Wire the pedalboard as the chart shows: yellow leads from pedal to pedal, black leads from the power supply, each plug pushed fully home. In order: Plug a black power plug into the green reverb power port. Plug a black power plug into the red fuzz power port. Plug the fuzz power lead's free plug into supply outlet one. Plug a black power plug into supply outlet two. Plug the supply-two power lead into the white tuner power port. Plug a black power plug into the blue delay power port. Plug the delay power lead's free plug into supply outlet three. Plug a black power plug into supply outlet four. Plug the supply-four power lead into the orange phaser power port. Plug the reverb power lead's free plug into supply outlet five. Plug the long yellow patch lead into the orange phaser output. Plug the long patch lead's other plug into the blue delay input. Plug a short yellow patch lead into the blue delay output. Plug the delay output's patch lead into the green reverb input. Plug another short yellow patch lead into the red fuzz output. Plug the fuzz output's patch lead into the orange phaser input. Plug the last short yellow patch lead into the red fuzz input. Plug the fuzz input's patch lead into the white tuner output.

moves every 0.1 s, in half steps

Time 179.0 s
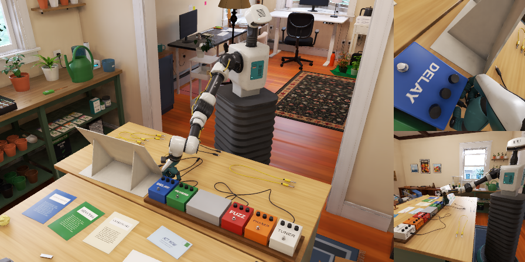C528 R473754585535591479424541550011t518528607i518564608m507544570r490541563l478539557e508689658

Rm500500503r500499503l500500502
R500496506
R501490511m500500502
R502480520l501500501
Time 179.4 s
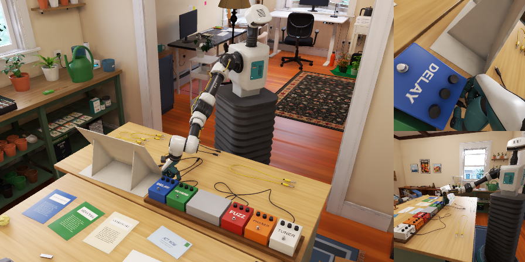C528 R472753586535591479424541550011t518529607i518565608m507544573r490540565l478539559e507690659

R507468531498502501500
R516464543497504503500
R531466549496504505500
R541474552498506508500
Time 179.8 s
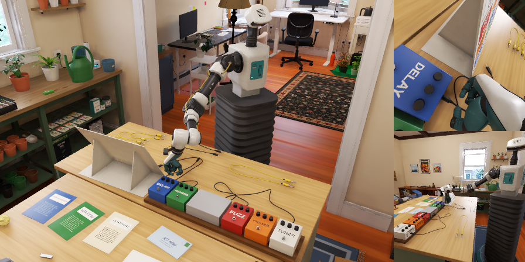C528 R475747592532592476424540551011t518529607i518565608m507544574r490540566l479539560e494694672

R526484558501510511500
R504496562507514512500
R477506564511518514500
R458512563514522515500
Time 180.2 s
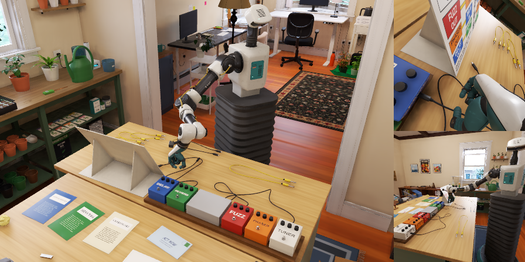C528 R477745604522595477425531558011t518529607i518565608m507544574r490540566l479539560e484692682

R448514562514522515500
R446516561514522515500
R448518562514522515500
R448520562516524515500
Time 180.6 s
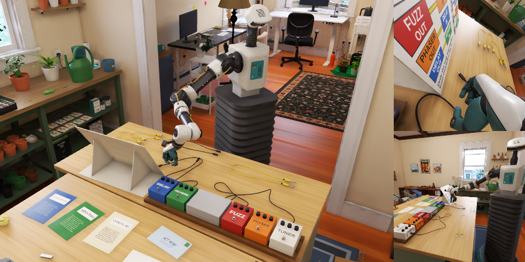C528 R467748614510598482431520570011t518529607i518565608m507544574r490540566l479539560e478687687

R445522559517522513500
R445524557515522511500
R451524552512518510500
R460522544510516509500
